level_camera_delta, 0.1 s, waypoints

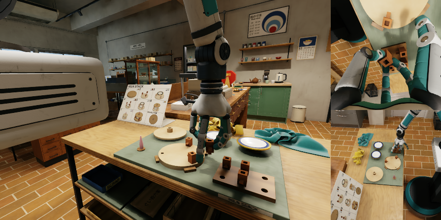R 124 200 419, 0 100 0, 97 0 -23, 21, tips 0 -17 146, 90 -29 145, 11 16 146, -11 16 146, -90 -29 145. Base. Camera 325, -1 22 98, 100 4 0

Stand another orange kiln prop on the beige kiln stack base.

R492500507500488500486t500514492i500500500m494489494r505489494l500500500 B500500500
